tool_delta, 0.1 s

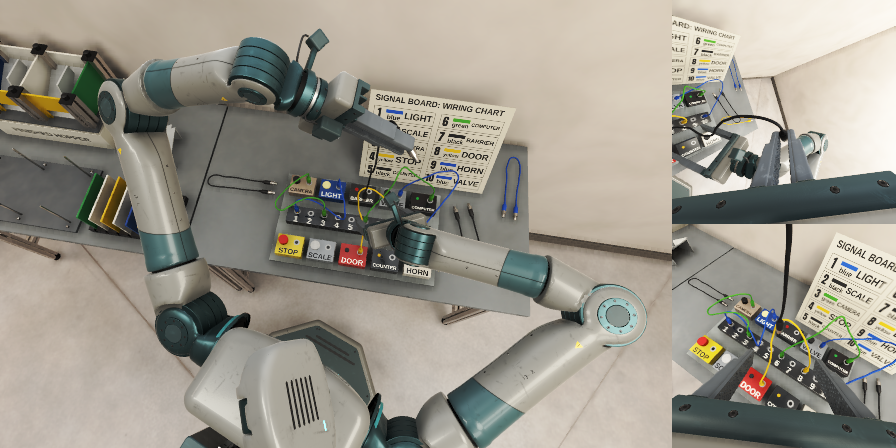R 111 903 356, -16 82 55, 96 0 28, 100. L 112 548 348, 84 53 -11, 50 -84 -22, 13. Base. Camera 1157, 0 94 35, 100 0 0

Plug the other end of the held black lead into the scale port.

R500500500 L498504505497498505487 B500500500
